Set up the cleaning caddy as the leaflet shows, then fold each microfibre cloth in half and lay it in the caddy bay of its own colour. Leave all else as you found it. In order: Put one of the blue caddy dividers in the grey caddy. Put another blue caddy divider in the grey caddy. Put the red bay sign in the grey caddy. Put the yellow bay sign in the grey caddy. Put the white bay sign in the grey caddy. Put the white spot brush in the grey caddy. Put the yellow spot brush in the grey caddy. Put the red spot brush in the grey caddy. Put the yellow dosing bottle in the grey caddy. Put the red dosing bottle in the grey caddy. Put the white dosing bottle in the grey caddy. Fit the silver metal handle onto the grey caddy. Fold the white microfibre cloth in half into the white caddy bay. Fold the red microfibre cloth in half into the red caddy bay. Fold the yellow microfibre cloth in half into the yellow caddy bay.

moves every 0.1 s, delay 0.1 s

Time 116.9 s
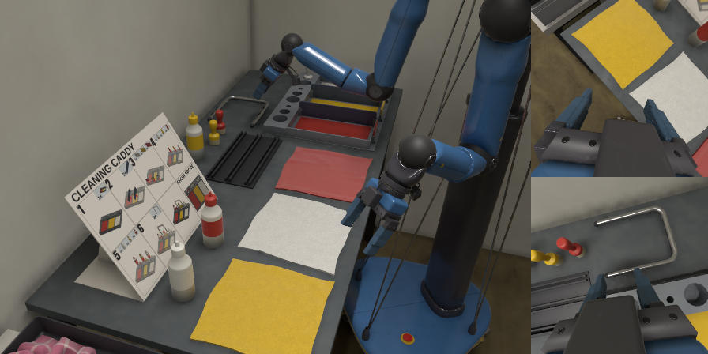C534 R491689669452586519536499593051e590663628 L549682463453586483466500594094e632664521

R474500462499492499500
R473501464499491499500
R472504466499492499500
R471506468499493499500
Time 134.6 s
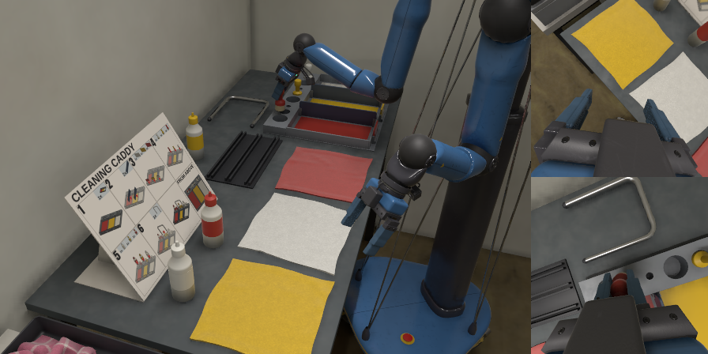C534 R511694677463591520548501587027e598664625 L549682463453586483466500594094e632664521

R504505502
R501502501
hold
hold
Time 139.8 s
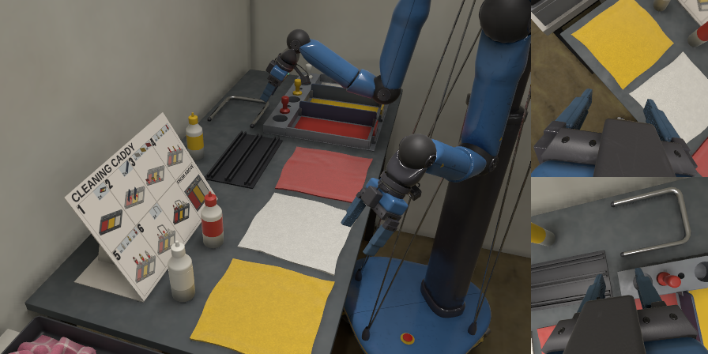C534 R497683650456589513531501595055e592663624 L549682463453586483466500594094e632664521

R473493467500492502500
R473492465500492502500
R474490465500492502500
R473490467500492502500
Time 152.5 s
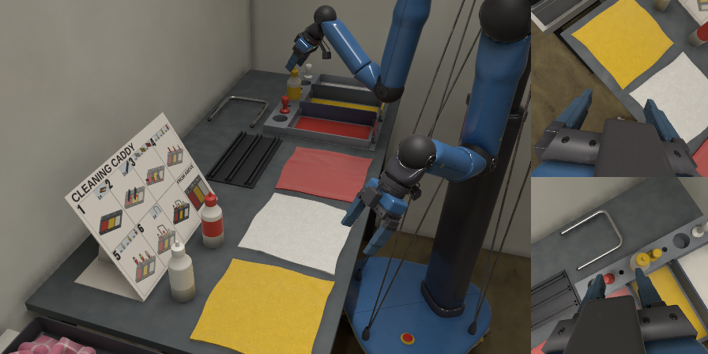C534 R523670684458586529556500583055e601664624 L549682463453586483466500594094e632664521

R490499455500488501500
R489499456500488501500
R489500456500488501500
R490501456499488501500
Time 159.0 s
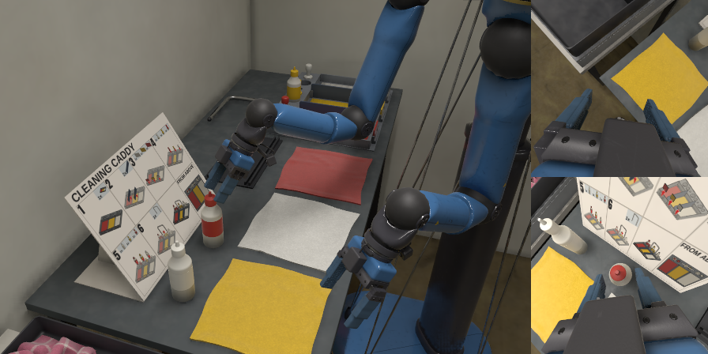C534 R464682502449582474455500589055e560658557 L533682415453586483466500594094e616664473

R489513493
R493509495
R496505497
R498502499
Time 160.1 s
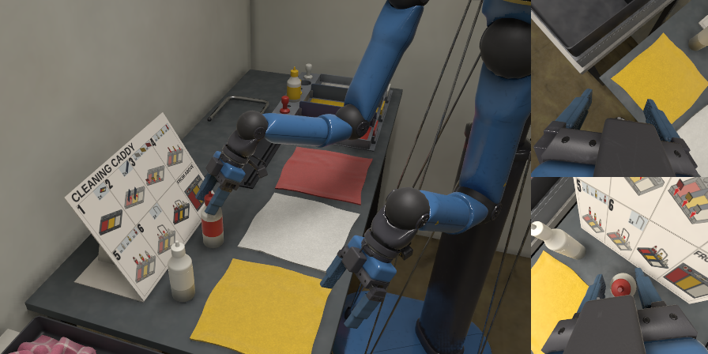C534 R460687500449582474455500589055e557657555 L533682415453586483466500594094e616664473

hold
R501500500500500500460
hold
hold
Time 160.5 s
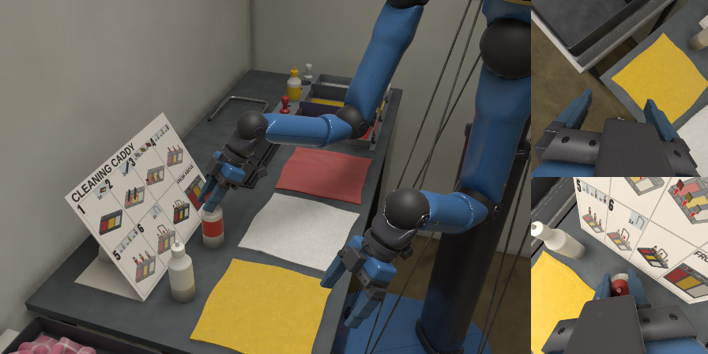C534 R461687500449582474455500589030e557657555 L533682415453586483466500594094e616664473

hold
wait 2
R502492501
R504483503
R507475507500501500500
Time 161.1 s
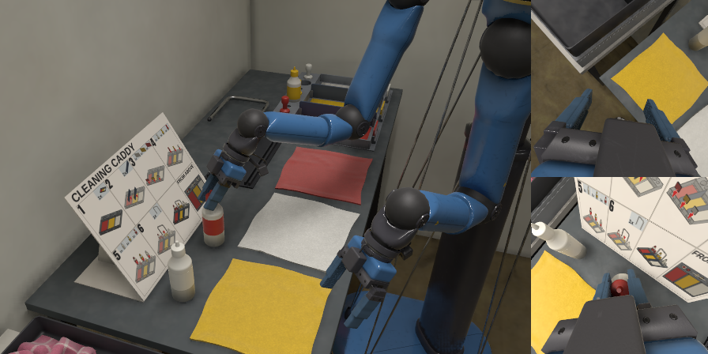C534 R461683501449582474455500589030e558657555 L533682415453586483466500594094e616664473

R510472514500502500500
R512480526500505500500
R513492537500508500500
R513498541500510500500
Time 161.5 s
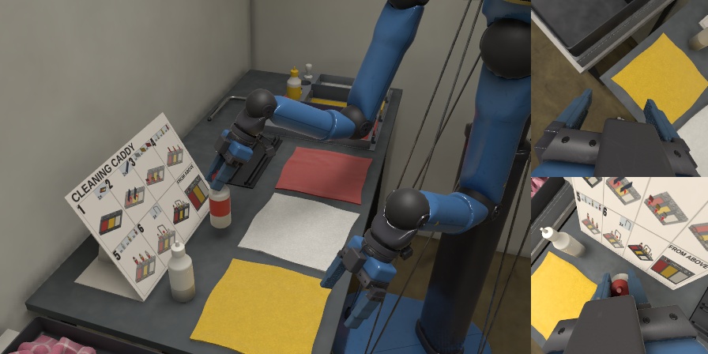C534 R466675509448582477460500592029e560658557 L533682415453586483466500594094e616664473

R513499541500510500500
R512499541500509500500
R512499542501509500500
R513500542501509500500
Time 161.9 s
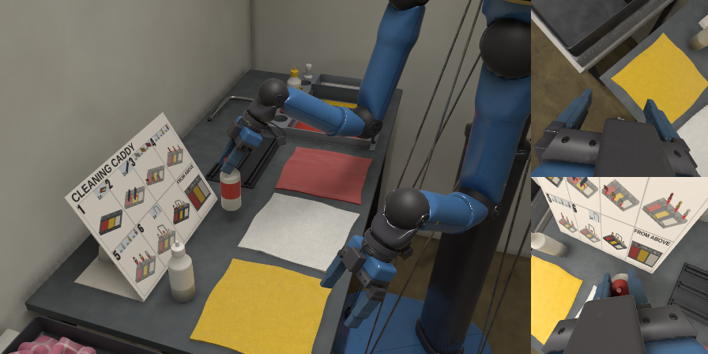C534 R472675527445582484474501596029e569661565 L533682415453586483466500594094e616664473

R513501542500510500500
R513501541500510500500
R513501540500509500500
R512501540500509500500
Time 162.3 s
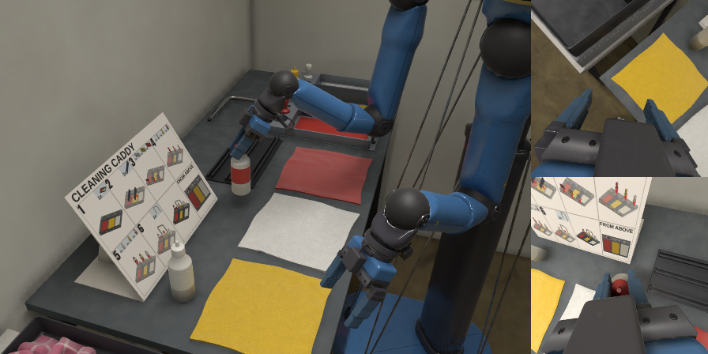C534 R478675548443582493489501599029e580664571 L533682415453586483466500594094e616664473

R511500540501509500500
R512500539501509500500
R513499539500510500500
R513499540500510500500
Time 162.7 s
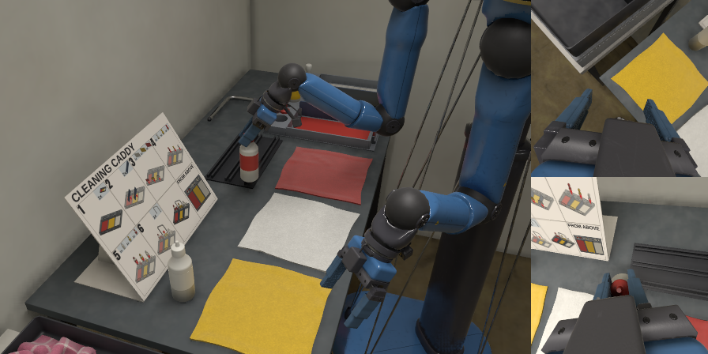C534 R483675564443582501502500600029e586664573 L533682415453586483466500594094e616664473

R513499541501509500500
R512499541501509500500
R512500540500510500500
R512500540500512499500
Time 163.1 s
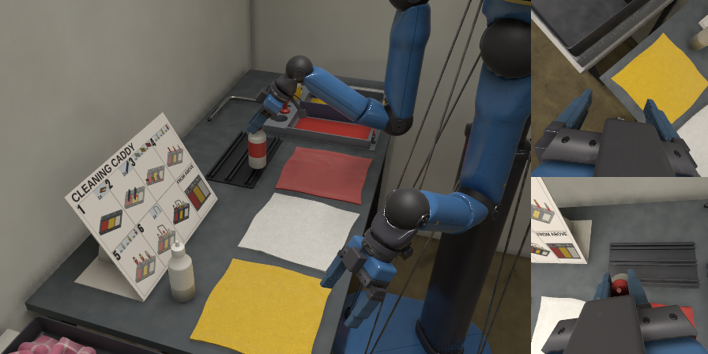C534 R489675584443582510518501598029e593664573 L533682415453586483466500594094e616664473

R512499541501513499500
R513499541501512500500
R513500542500512500500
R513500542500513500500
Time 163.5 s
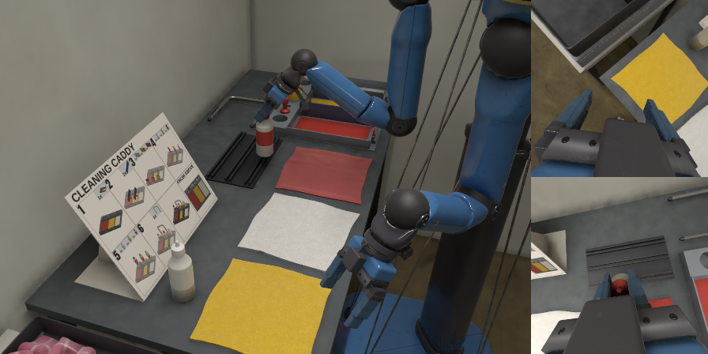C534 R495675602447582520536501593029e595664572 L533682415453586483466500594094e616664473

R513500541501513500500
R513500540501512500500
R514499540500512500500
R514499540500513500500
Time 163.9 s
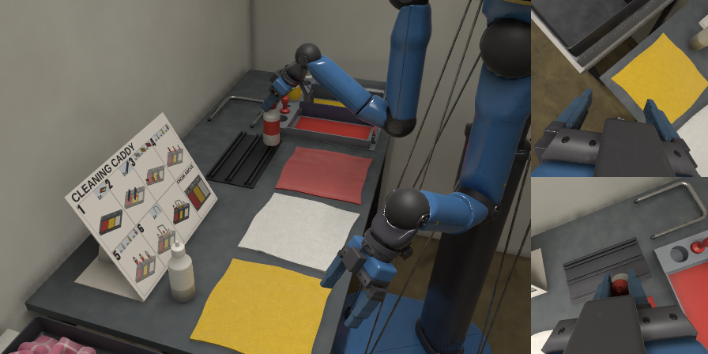C534 R501675620451582530553501585029e593664571 L533682415453586483466500594094e616664473

R513500541501513500500
R513500542501512499500
R513500541500512499500
R511500537500511500500
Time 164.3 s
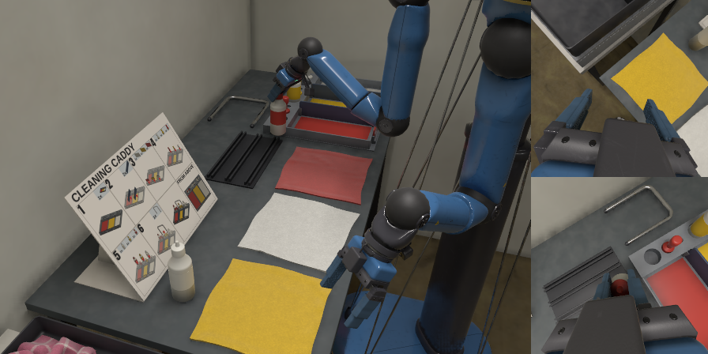C534 R507675636457582537566500575029e590664572 L533682415453586483466500594094e616664473

R509500533501510500500
R507500524501507500500
R504499515500504500500
R502499507500502500500
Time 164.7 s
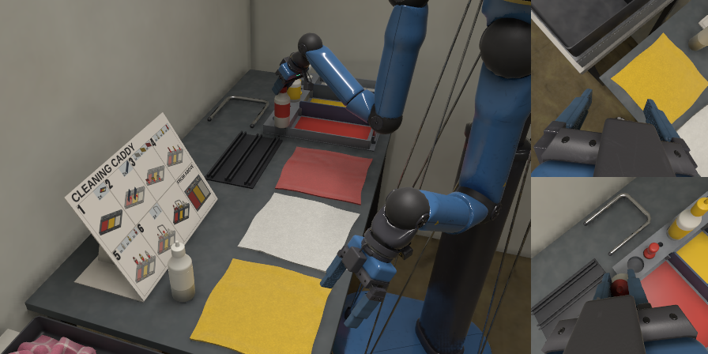C534 R510675649462582543575500566029e585664576 L533682415453586483466500594094e616664473

hold
R500500500
hold
hold
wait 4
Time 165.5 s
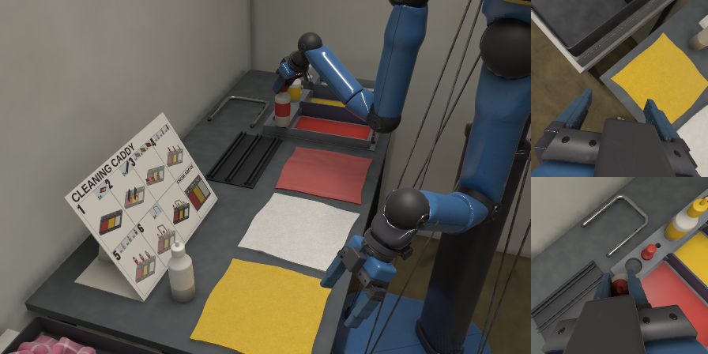C534 R510675650463582543576500565029e584664577 L533682415453586483466500594094e616664473

R499499499
hold
hold
hold
R500500503
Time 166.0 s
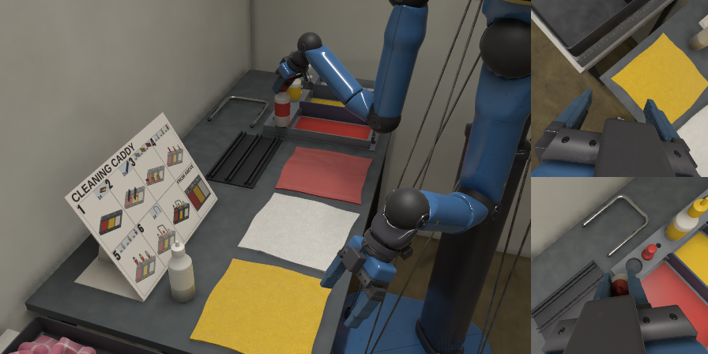C534 R510675650463582543576500565029e584664577 L533682415453586483466500594094e616664473

R500500507
R499500512
R499499516
R499499517
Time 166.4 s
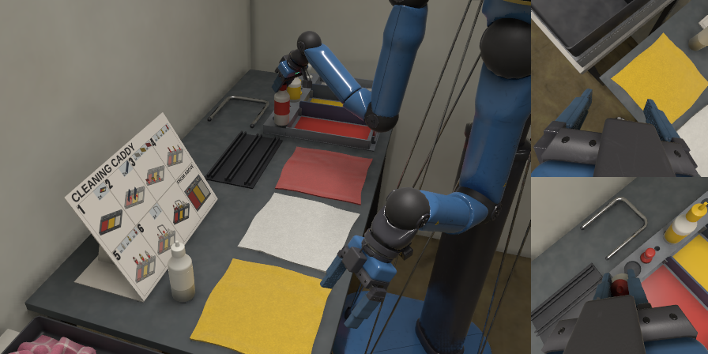C534 R510675655463582543576500565029e582664579 L533682415453586483466500594094e616664473

R499500517
R499500517
R499499518
R499501516
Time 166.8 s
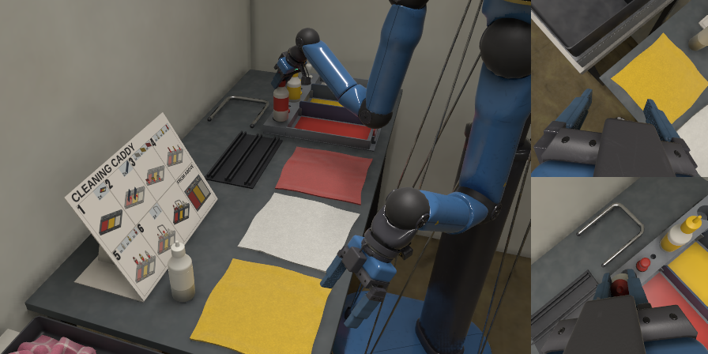C534 R509675662463582543576500565029e579663583 L533682415453586483466500594094e616664473

R499502512
R499504506
R499505502
R500503500
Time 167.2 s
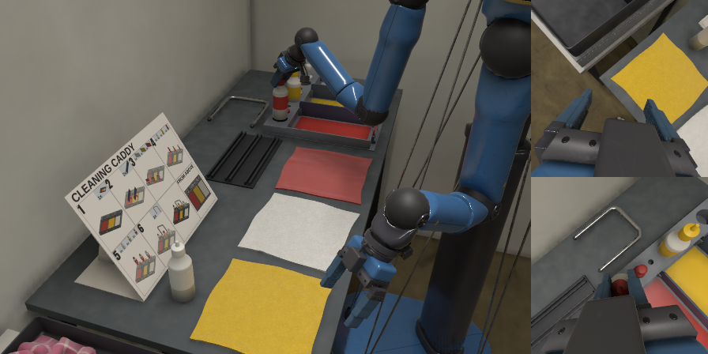C534 R509677666463582543576500565029e578663586 L533682415453586483466500594094e616664473

hold
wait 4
R501500500
R501501500
R501503500
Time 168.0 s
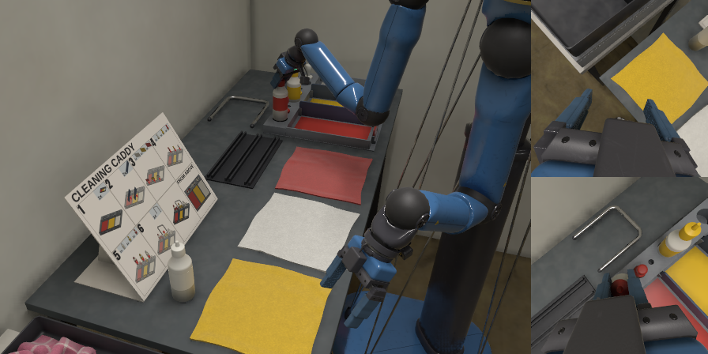C534 R509678666463582543576500565029e578663585 L533682415453586483466500594094e616664473

R500504499
R500504499
R501504500
R500505499
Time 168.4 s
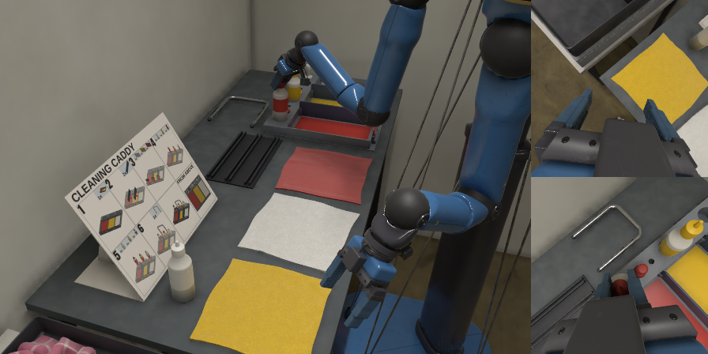C534 R509679666463582543576500565029e578663585 L533682415453586483466500594094e616664473

R500506499
R500505499
R500505499
R500505499
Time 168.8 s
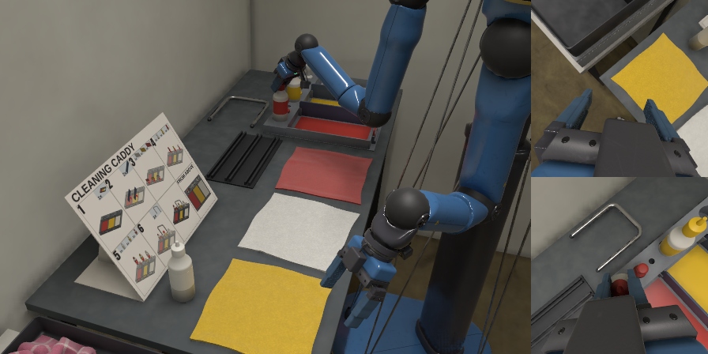C534 R509682666463582544576500565029e579663584 L533682415453586483466500594094e616664473

R500505499
R500504498
R500504498
R500505499
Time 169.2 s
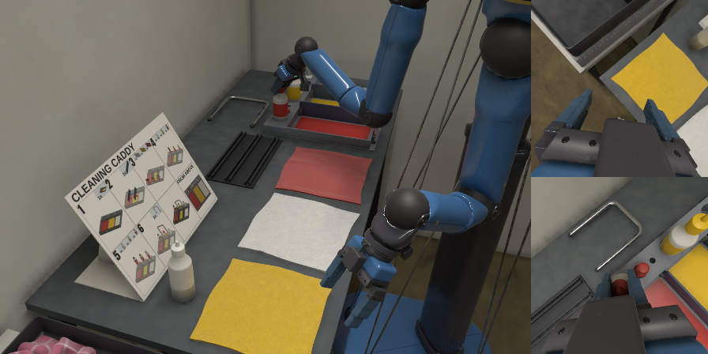C534 R509684666463582544576499565029e580663583 L533682415453586483466500594094e616664473

R501505499
R501504499
R500504499
R500499500500500500500
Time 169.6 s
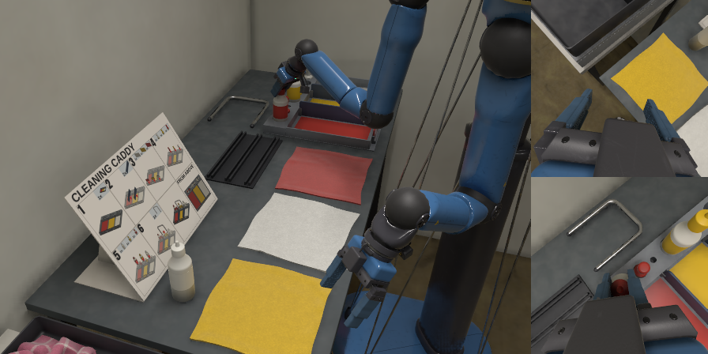C534 R509686666462582544576500565029e580663583 L533682415453586483466500594094e616664473

R500499499
hold
R500500499499500500500
hold
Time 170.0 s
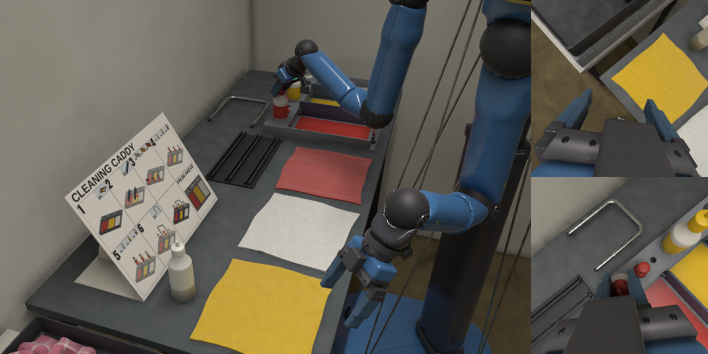C534 R509685666463581544576499565029e580663582 L533682415453586483466500594094e616664473

hold
R500500499499500500525
hold
hold
hold
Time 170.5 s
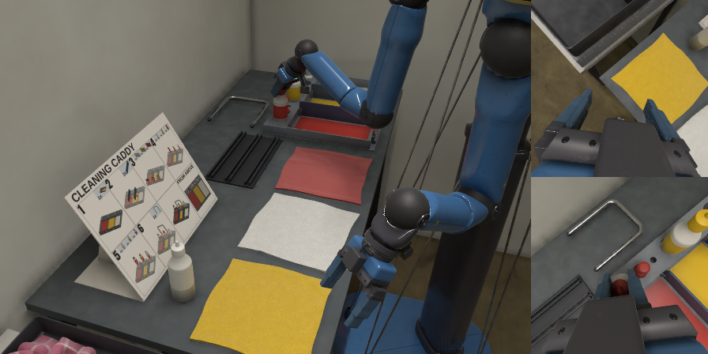C534 R509686666462582544576500565043e580663582 L533682415453586483466500594094e616664473

R500499500
hold
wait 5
R501500501
hold
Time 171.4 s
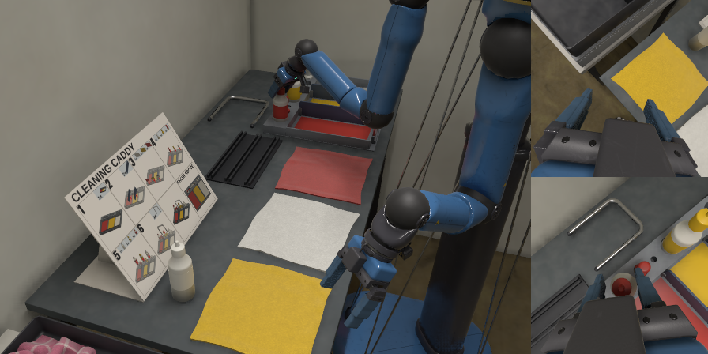C534 R509685666462582544576500565054e580663583 L533682415453586483466500594094e616664473

hold
hold
R502491497
R505482493
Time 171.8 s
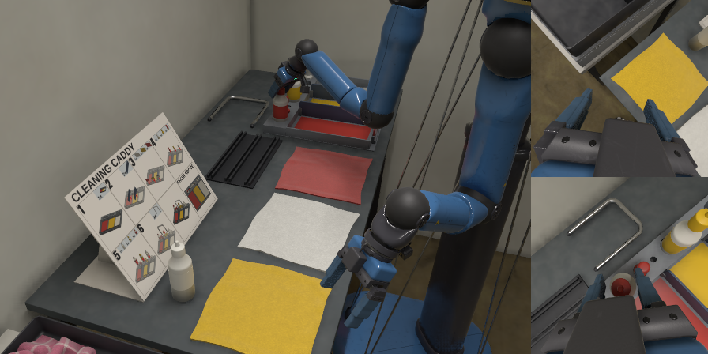C534 R510684666462582544576500565054e580663583 L533682415453586483466500594094e616664473

R508473490
R508469485
R501475474500496500500
R493486464500491500500
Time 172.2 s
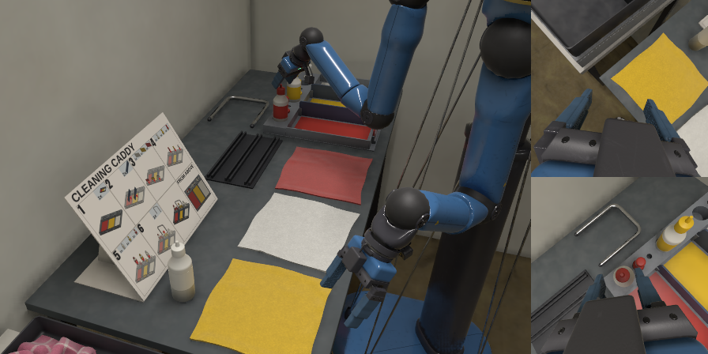C534 R512673660462582543575500566054e581663582 L533682415453586483466500594094e616664473

R487494459500489500500
R484498456500489500500
R483499455500489501500
R484500456499488501500
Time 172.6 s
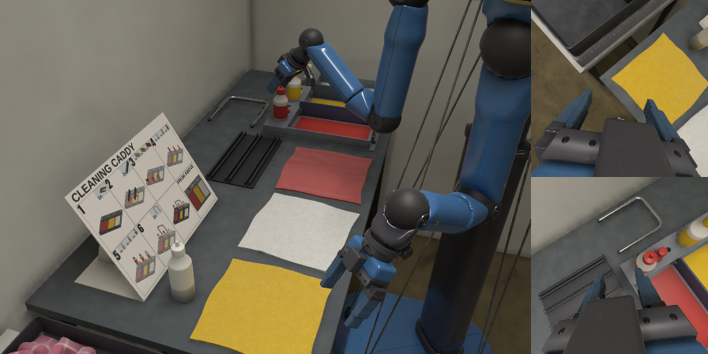C534 R506671641456581537564499577054e585664576 L533682415453586483466500594094e616664473

R484500456499488501500
R483500456500488501500
R484501455500488501500
R485501455500488500500
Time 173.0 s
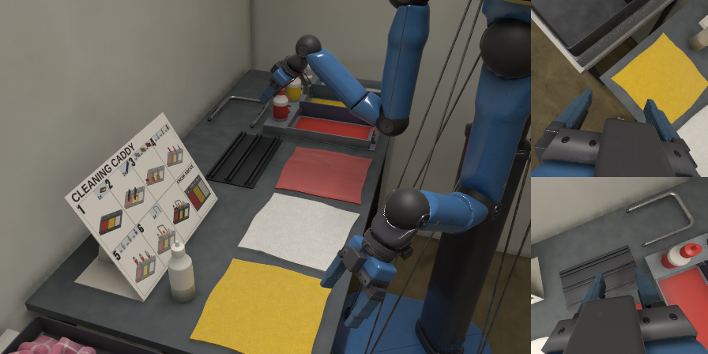C534 R499671622449581529549500587054e589664573 L533682415453586483466500594094e616664473

R485501455500488500500
R485501456500489501500
R486500455500489501500
R487500455499488501500
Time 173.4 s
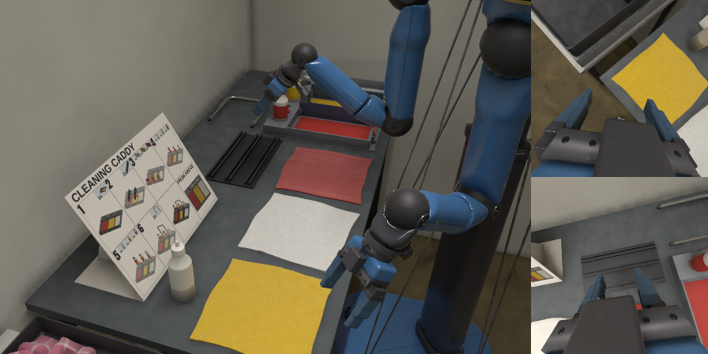C534 R492671599444581519531499595054e592664572 L533682415453586483466500594094e616664473

R486501455499488501500
R485502455500488501500
R486502455500489501500
R487502455499490501500
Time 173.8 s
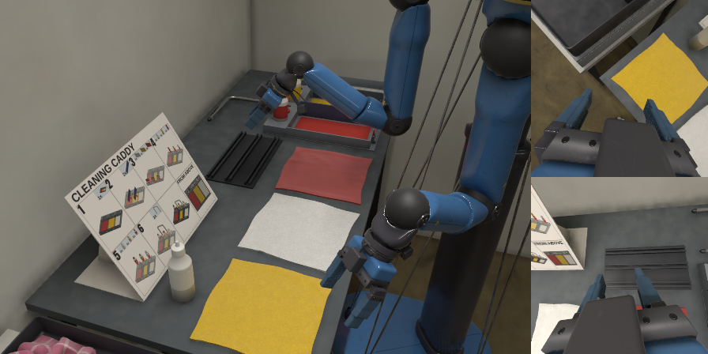C534 R486672579441580509514500599054e591664573 L533682415453586483466500594094e616664473

R487502454499491501500
R488502454499491501500
R488501454499491501500
R488502455499491501500
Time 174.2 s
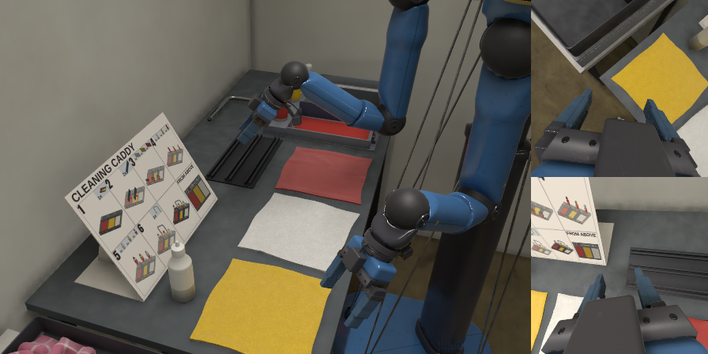C534 R480673559439579500501500600054e586664573 L533682415453586483466500594094e616664473

R487502455499491501500
R488501454499491501500
R489500454500491501500
R489500455500491501500
